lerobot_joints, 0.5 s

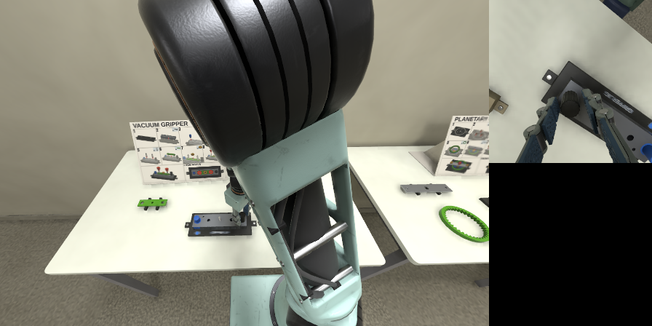R joints -66 20 -44 138 28 31 129, 311 135 73, -1 -1 -100, -77 64 0, 39. Torso joints 397. Base. Camera 1 133 675, 70 -2 -71, -2 -100 0
{"j1.pos": -66.1, "j2.pos": 20.4, "j3.pos": -44.0, "j4.pos": 138.1, "j5.pos": 27.9, "j6.pos": 30.6, "j7.pos": 128.9, "grip.pos": 29, "t1.pos": 396.5, "forward.pos": 0.0, "left.pos": 0.0, "turn_left.pos": 0.0}

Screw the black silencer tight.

{"j1.pos": -56.3, "j2.pos": 17.4, "j3.pos": -32.3, "j4.pos": 138.6, "j5.pos": 18.3, "j6.pos": 28.0, "j7.pos": 90.4, "grip.pos": 29, "t1.pos": 396.5, "forward.pos": 0.0, "left.pos": 0.0, "turn_left.pos": 0.0}
